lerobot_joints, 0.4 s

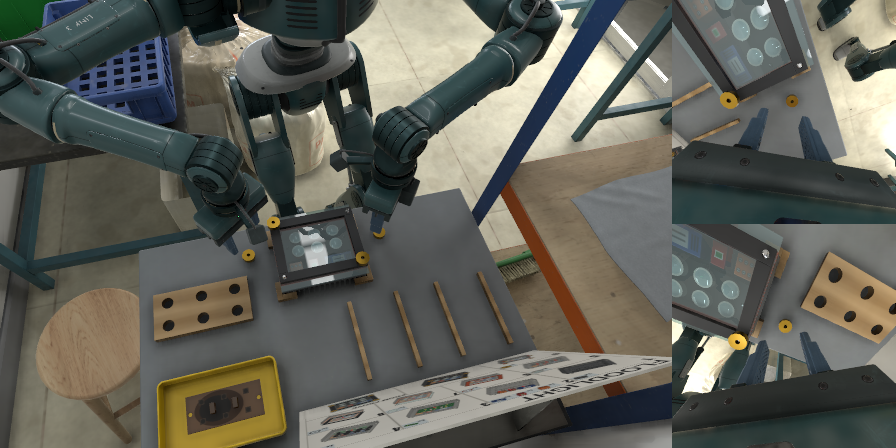R joints 95 70 -104 120 -93 80 25, 378 -300 83, 0 1 -100, 42 -91 -1, 44. L joints 88 4 -93 80 -91 86 -65, 454 -59 100, 1 -1 -100, -63 77 -1, 44. Torso joints 381. Base. Camera 759 -321 738, -44 24 -86, 44 90 3
{"right_j1.pos": 94.8, "right_j2.pos": 70.4, "right_j3.pos": -104.5, "right_j4.pos": 119.9, "right_j5.pos": -93.1, "right_j6.pos": 80.2, "right_j7.pos": 24.8, "right_grip.pos": 40, "left_j1.pos": 88.5, "left_j2.pos": 3.5, "left_j3.pos": -93.1, "left_j4.pos": 79.5, "left_j5.pos": -91.3, "left_j6.pos": 86.0, "left_j7.pos": -64.6, "left_grip.pos": 40, "t1.pos": 380.9, "forward.pos": 0.0, "left.pos": 0.0, "turn_left.pos": 0.0}

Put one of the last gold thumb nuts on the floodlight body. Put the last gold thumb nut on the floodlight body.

{"right_j1.pos": 96.4, "right_j2.pos": 69.2, "right_j3.pos": -111.4, "right_j4.pos": 118.9, "right_j5.pos": -95.2, "right_j6.pos": 75.2, "right_j7.pos": -9.2, "right_grip.pos": 40, "left_j1.pos": 85.1, "left_j2.pos": 5.6, "left_j3.pos": -95.0, "left_j4.pos": 82.3, "left_j5.pos": -94.0, "left_j6.pos": 83.9, "left_j7.pos": -16.9, "left_grip.pos": 40, "t1.pos": 374.1, "forward.pos": -0.2, "left.pos": -0.1, "turn_left.pos": 0.0}
